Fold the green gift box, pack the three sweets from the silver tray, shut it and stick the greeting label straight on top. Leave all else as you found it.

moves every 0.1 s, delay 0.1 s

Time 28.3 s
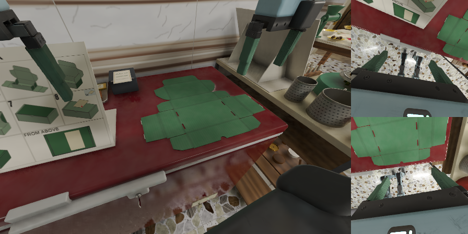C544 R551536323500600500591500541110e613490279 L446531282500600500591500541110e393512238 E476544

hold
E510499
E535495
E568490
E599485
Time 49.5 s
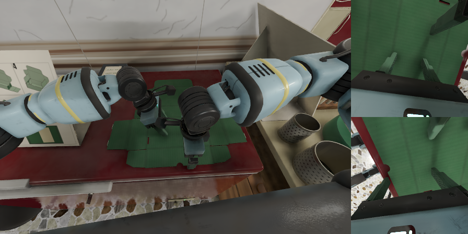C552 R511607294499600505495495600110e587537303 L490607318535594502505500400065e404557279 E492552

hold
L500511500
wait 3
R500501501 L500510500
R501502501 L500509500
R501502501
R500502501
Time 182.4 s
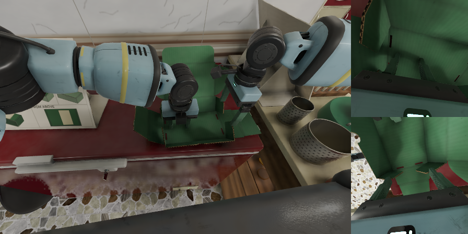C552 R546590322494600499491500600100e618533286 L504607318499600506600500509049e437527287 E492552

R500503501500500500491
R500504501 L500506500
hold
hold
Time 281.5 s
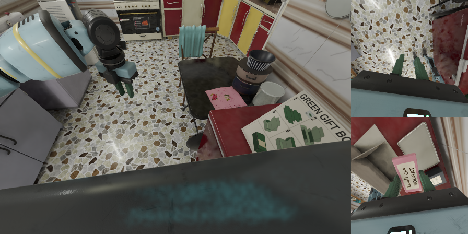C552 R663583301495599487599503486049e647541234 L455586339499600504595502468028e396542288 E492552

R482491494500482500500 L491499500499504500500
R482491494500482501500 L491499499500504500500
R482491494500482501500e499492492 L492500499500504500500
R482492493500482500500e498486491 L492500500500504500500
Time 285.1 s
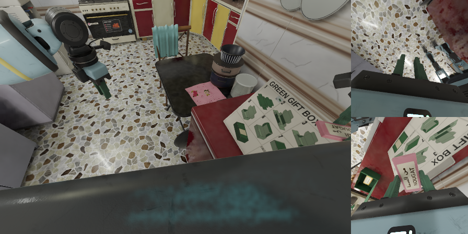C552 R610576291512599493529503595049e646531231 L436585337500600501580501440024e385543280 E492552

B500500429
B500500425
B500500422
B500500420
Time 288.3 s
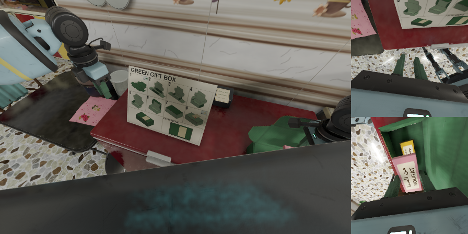C552 R611618290512599492529504596049e646534237 L436585337500600501580501440024e385543280 E492552

R500542500
R500539499
R500534499
R500526500
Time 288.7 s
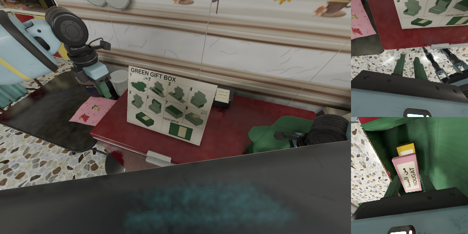C552 R611636290512599492529504596049e646540244 L436585337500600501580501440024e385543280 E492552

R500518500
R500509500
hold
hold
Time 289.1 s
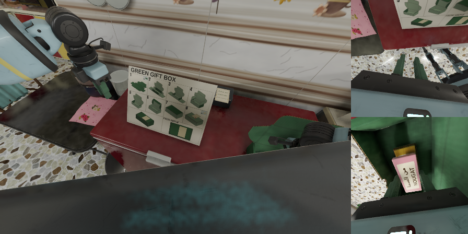C552 R611641290512599493529504596049e646543246 L436585337500600501580501440024e385543280 E492552

hold
R500500500
R500501500
R500504501
R500505501
R500505501
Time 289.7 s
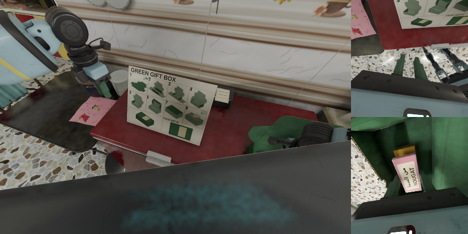C552 R611642290512599492529504596049e646543246 L436585337500600501580501440024e385543280 E492552

R499504501
R499505501
R500505501
R500505501
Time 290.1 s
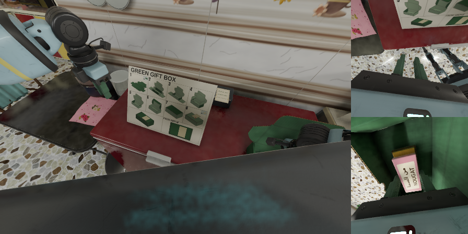C552 R611644291512599493529504596049e646545248 L436585337500600501580501440024e385543280 E492552

R500505500
R500505500
R500505501
R500500500
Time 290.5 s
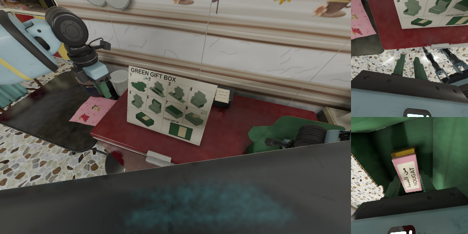C552 R611646291512599492529504596050e646546249 L436585337500600501580501440024e385543281 E492552

hold
hold
hold
hold
hold
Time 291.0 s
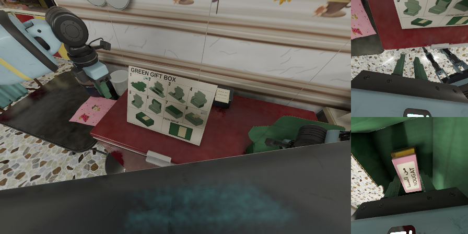C552 R611646291512599493529504596049e646546248 L436585337500600501580501440024e385543281 E492552

R500500500500500500514
R500500500500500500512
hold
hold
R500498500
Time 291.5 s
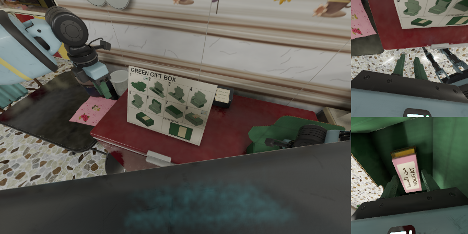C552 R611646291512599493529504596061e646546248 L436585337500600501580501440024e385543280 E492552

R500491500
R500481500
R501468499
R501457499
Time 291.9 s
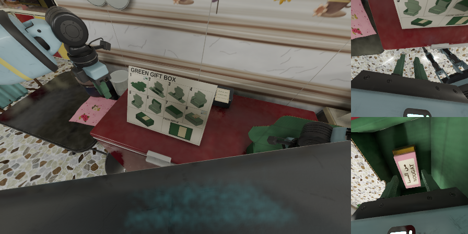C552 R611637291512599493529504596061e646541245 L436585337500600501580501440024e385543280 E492552

R500453500501500502500
R499452501502501505500
R498453501503501508500
R497453501503500510500e496480469
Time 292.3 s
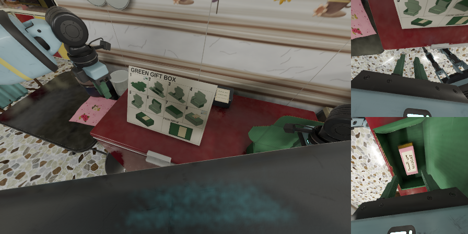C552 R611616291506600496529502596061e645529234 L436585337500600501580501440024e385543280 E492552

R497452502504500510500e495485468
R497452502504500510500e494488470
R497453501504500510500e494491474
R497453502504500510500e495495477
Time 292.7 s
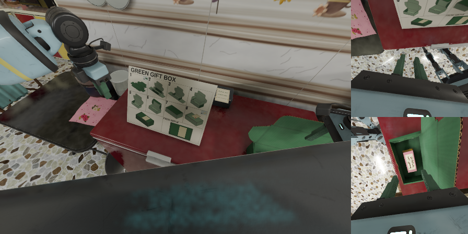C552 R609595292491600502529501596061e643524220 L436585337500600500580500440024e385543280 E492552

R498458502503500509500
R499468502502500508500
R500482502
R500495500
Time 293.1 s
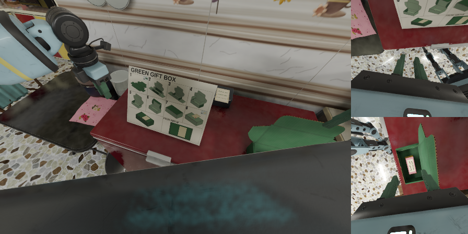C552 R609581292480598506529500596061e642523215 L436585337500600501580501440024e385543281 E492552

hold
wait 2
R499500501
R498500502 B499499499
R497500503 B499498498
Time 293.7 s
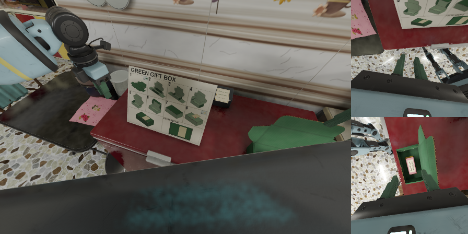C552 R608581293480598506529500596061e642524216 L436585337500600501580501440024e385543280 E492552

R497501503 B499497498
R496501503500499500500 B498497498
R495500504 B497497497
R493500504500499500500 B497496496
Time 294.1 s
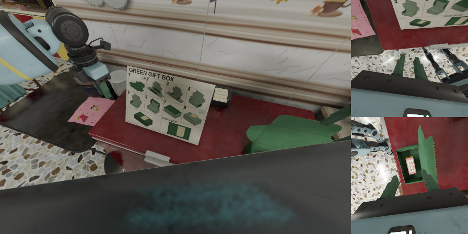C552 R606581294480598505528500596061e642524218 L436585337500600501580501440024e385543280 E492552

R492500505 B497495495
R492500507500499500500 B497494495
R491500508 B496494494
R490500508500499500500 B495494494
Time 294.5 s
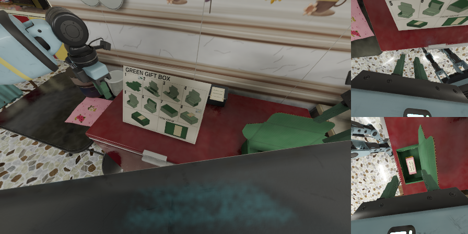C552 R603581297480598505527500596061e644526223 L436585337500600501580501440024e385543280 E492552

R489500507500498500500 B495493494
R488500508 B495492493
R487500510500499500500 B495491492
R486500510500498501500 B494491492
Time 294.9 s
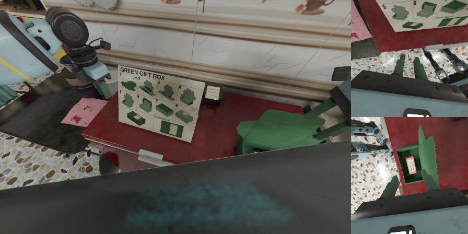C552 R598581301481598504525500597061e645529230 L436585337500600501580501440024e385543281 E492552

R485500510 B494491492
R484500510500498500500 B493490491
R483500511 B493490490
R484500512501498500500 B493489490
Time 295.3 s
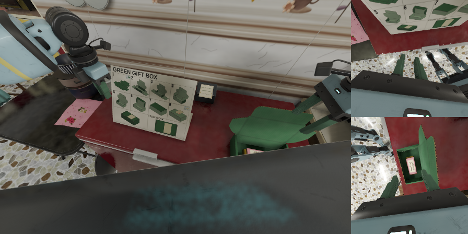C552 R591581305480598504522501598061e646535240 L436585337500600501580501440024e385543281 E492552

R483500512501498500500 B493489490
R481501512500498500500 B492488490
R480501512500498500500 B492488489
R480500512500498500500 B492488489
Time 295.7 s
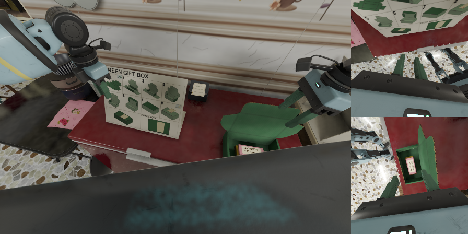C552 R583581310480598504519500598061e645543253 L436585337500600501580501440024e385543281 E492552

R479500513500498500500 B492488488
R478500513500497500500 B491487488
R478500513 B491487488
R478500512500498500500 B491486488
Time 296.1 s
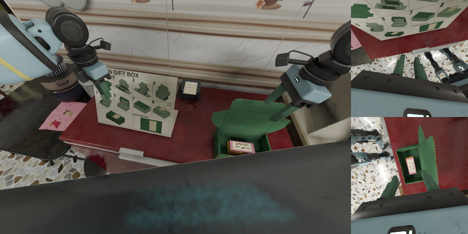C552 R573581316480598503516500599061e640552267 L436585337500600501580501440024e385543281 E492552

R477500512500497500500 B491486487
R477500513500497500500 B491486487
R476500513500498500500 B491486487
R475500512500498500500 B490486488
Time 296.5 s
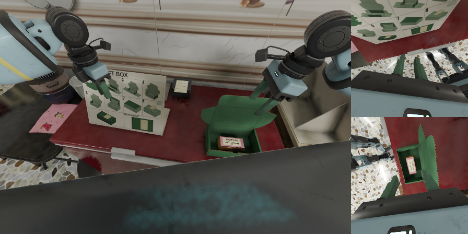C552 R563581322480598502512500599061e632558280 L436585337500600501580501440024e385543281 E492552

R475500512500497500500 B490486487
R476500511501497501500 B491486487
R475500512500497501500 B491486487
R475500512500498500500 B490486487
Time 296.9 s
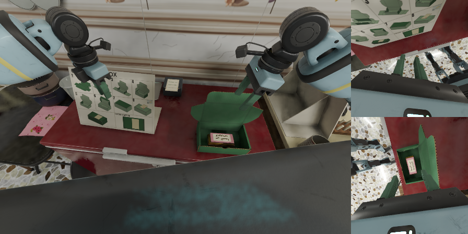C552 R552581327479598501507501600061e622562291 L436585337500600501580501440024e385543281 E492552

R474500512500498500500 B490485487
R475500510501498500500 B490485487
R475500510501497500500 B491486487
R475500511500497500500 B491486487
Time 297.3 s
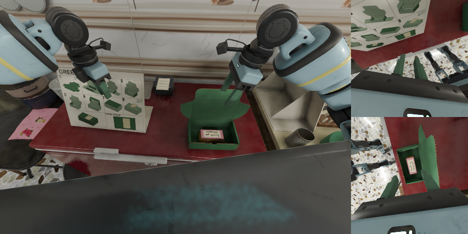C552 R541581332479598501504500600061e612563299 L436585337500600501580501440024e385543281 E492552

R474500511500497500500 B491486487
R475500510500498500500 B490486487
R476500509500498500500 B490486487
R476500508500498500500 B491486488
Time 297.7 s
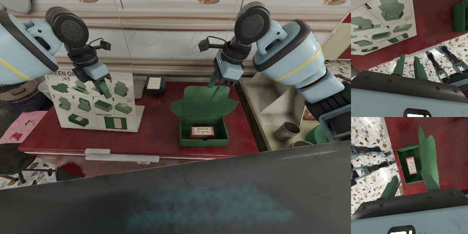C552 R530581336480598499500501600061e602563306 L436585337500600501580501440024e385543281 E492552

R476500509501498500500 B492487488
R476500509500498500500 B492487488
R477500508500498500500 B491487488
R478500507501497501500 B491488489
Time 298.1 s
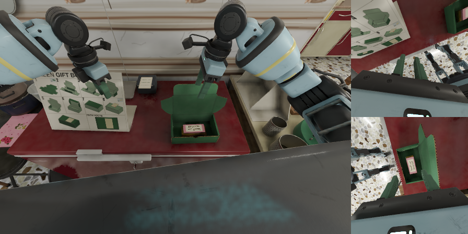C552 R519581340480598499497501600061e592563310 L436585337500600501580501440024e385543280 E492552

R479500506 B492488489
R479500507500498500500 B492488489
R478500508 B492489489
R480500506500498500500 B493489490
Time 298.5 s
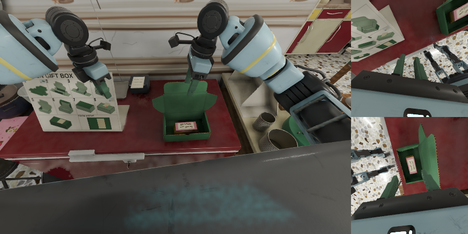C552 R510581343480598498494501600061e583562313 L436585337500600501580501440024e385543280 E492552

R480500505 B494489491
R481500505500498500500 B494490491
R483500505 B493491491
R483500505501498500500 B494491492
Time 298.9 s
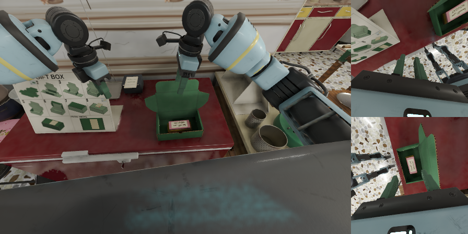C552 R502581345480598497491501600061e575560315 L436585337500600501580501440024e385543280 E492552

R484500503 B494491492
R485500504500499500500 B495492493
R487500504500499500500 B495493493
R487499503 B495493494
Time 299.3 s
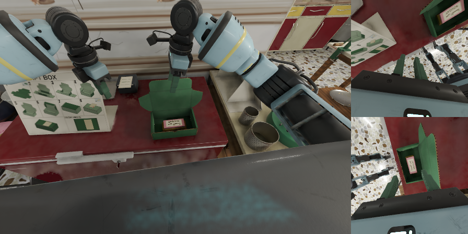C552 R495581347480598497489500599061e569559316 L436585337500600501580501440024e385543281 E492552

R488500503500499500500 B496494494
R490500502 B497494495
R491500503500499501500 B497495495
R491500502 B497496496
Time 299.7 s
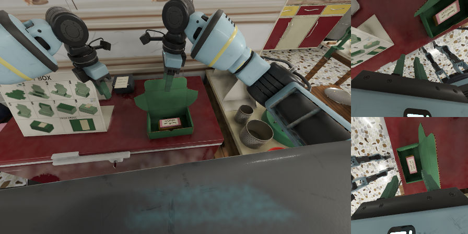C552 R491581348480598497487500599061e565558317 L436585337500600501580501440024e385543280 E492552

R493500502500499500500 B497496497
R494500501 B498497497
R495500501 B498497498
B499498498
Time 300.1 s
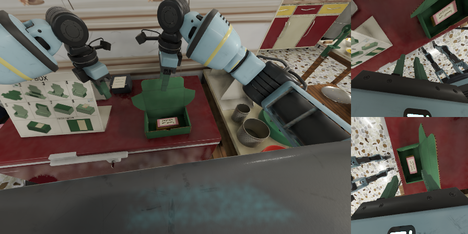C552 R488581349480598497486500599061e562557317 L436585337500600501580501440024e385543281 E492552

R498500501
hold
hold
hold
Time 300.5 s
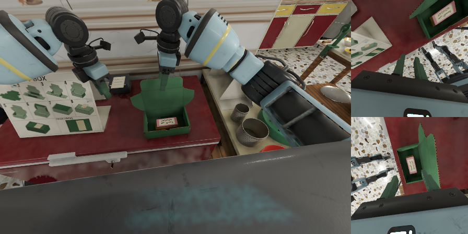C552 R487581349480598497486500599061e561557317 L436585337500600501580501440024e385543281 E492552

hold
R508501503500500502496e511498500 L507499505500503499500
R517502507499500503500e522496500 L513499511501507498500
R528503513498500505500e529500499 L522499517501511497500
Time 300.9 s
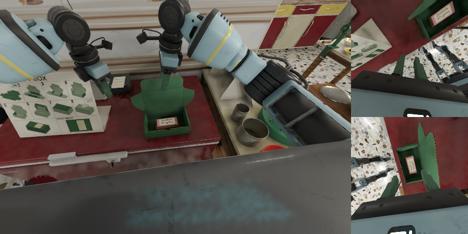C552 R491581351477597496486500599057e566556317 L439584340501600501577500436024e388543283 E492552

R534505517498500507496 L527498521501514496500
R537505518498500508500 L529497523502515495500
R537504517498500507496 L529496523502515495500
R536505517498500507500 L529497523502515495500
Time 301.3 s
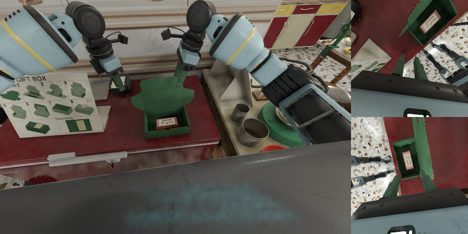C552 R506583358467594493486502599049e579559315 L451583349509600502561496421024e398543289 E492552

R534506517498500507496 L528498523502515495500
R531511517498500507500 L528498523502515495500
R526515518498500507496 L529497522502515495500
R520522519498500507500 L530500522503515495500
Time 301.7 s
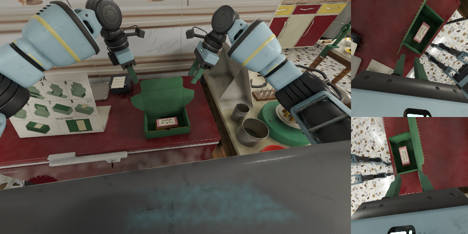C552 R520588365457590490485504599041e587563312 L463582359517599501540494409024e412543296 E492552

R515527520498500508496 L530503521503514496500
R512530519498500507500 L529505519502513496500
R510526517498500506496 L528505517502511496500
R507519513499500504500 L522504513501509497500
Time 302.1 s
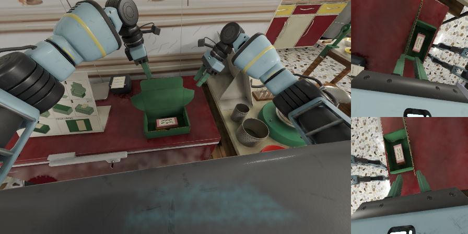C552 R526600374448584487485506599033e586567311 L476584367523597500521495402024e430543299 E492552

R506513508500500503496 L513503508501506499500
R503507504 L506501504
R501502501500500500496
hold
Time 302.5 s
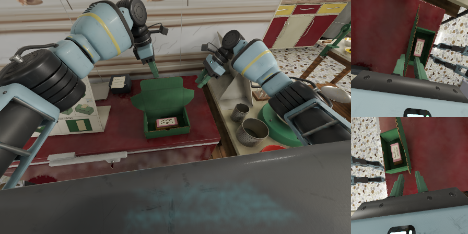C552 R527603376445583487484505599025e584568312 L480585370524597499516495401024e437542300 E492552

hold
R500501500
hold
L501502499
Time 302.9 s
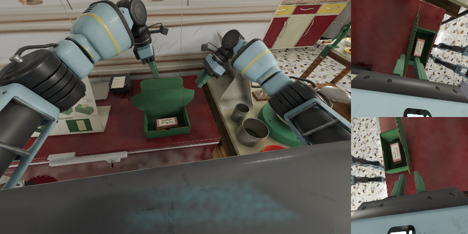C552 R527603376446583487484505599025e584568312 L480585370524597499516495401024e437542300 E492552

R499500500500500500503 L502506499500500499500
L503512499
R500500500500500500496 L505516500499501500500
L507518500499501500500
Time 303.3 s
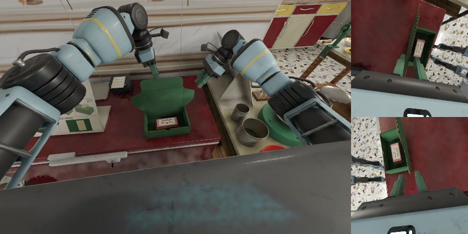C552 R527603376446583487484505599026e585568312 L481589369525597499515495401024e438545300 E492552

L507519499
L505517499
L503511499
L502506499
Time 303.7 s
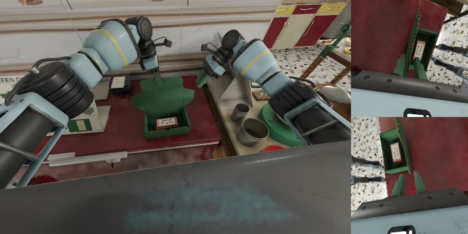C552 R527603376446583487484505599025e584568311 L484596369525597498515494401024e439549300 E492552

L501502500499500500500
hold
hold
L499500500500500500476
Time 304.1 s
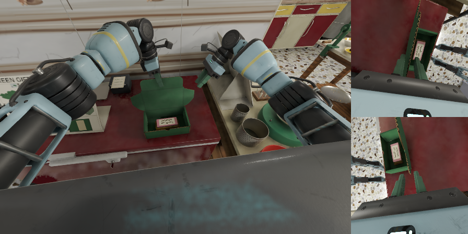C552 R527603376446583487484505599025e584568312 L484597369525597497515493401024e440549300 E492552

hold
hold
hold
hold
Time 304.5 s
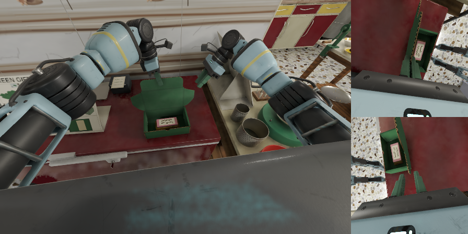C552 R527603376446583487484505599025e584568312 L484597369525597497515493401003e440549300 E492552

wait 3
L500500499504500500500e483499500
L500500497508500501500
L500500494512500502500
L500501492515500502500
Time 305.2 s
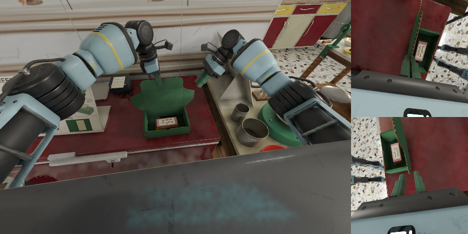C552 R527603376445583487484505599025e584568312 L484597368524597508515504401003e429549299 E492552

L501501491516501502500
L501502491516501502500
L501503491517500502500
L501504492517500502500
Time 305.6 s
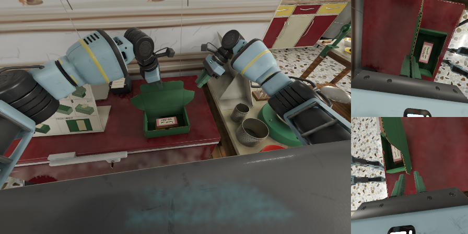C552 R527603376445583487484505599025e584568312 L484597363520593532515529405003e415551296 E492552

L500504494517501502500
L500504496517501502500
L500505497517501502500
L501504498517500502500e491503496
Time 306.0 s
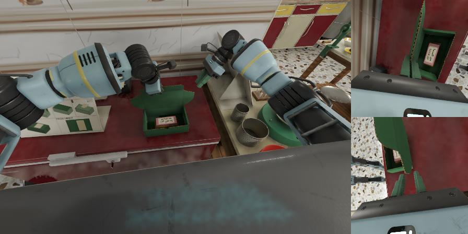C552 R527603376445583487484505599025e584568312 L485598361517583554512552416003e408553294 E492552

L501504498517500502500
L501504499517500503500
L500504499517500503500
L500504500518500503500
